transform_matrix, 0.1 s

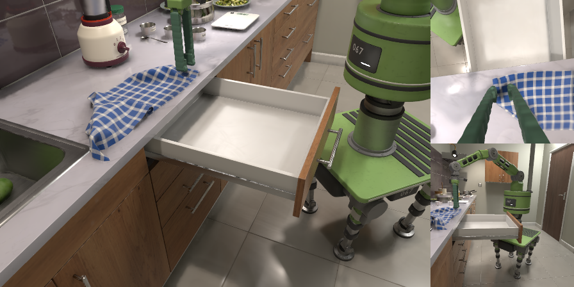R 779 -197 947, 1 0 -100, 70 71 1, 33. Camera 1032 887 1440, -24 -75 -61, -94 33 -4
matrix: -0.709 0.705 0.005 0.779 0.705 0.709 0.003 -0.197 -0.002 0.006 -1.000 0.947; gripper: 0.033

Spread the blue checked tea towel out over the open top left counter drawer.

matrix: -0.710 0.705 0.004 0.776 0.705 0.710 0.003 -0.188 -0.001 0.005 -1.000 0.934
